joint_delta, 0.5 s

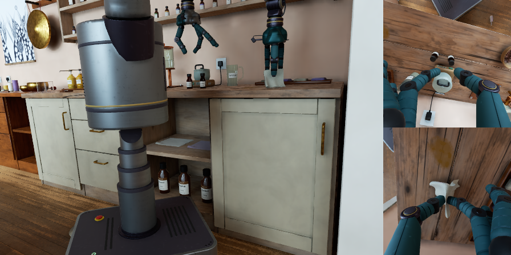R joints -19 69 0 67 -21 52 -25, 797 119 984, 1 4 -100, 52 86 4, 0, tips 0 -19 230, 37 124 232, 0 9 229, -37 125 232. L joints 19 6 -12 127 -26 39 -44, 422 479 1148, 0 0 -100, -85 53 0, 39, tips 0 35 232, 37 -164 206, 0 -33 235, -37 -164 207. Torso joints 241. Camera -14 -1203 992, 24 95 -20, 97 -25 -5

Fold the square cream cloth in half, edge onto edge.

R497488515480510513493500t500523489i500501500m500470484r500500500 L500500500500500500501501t500500500m500500500r500500500
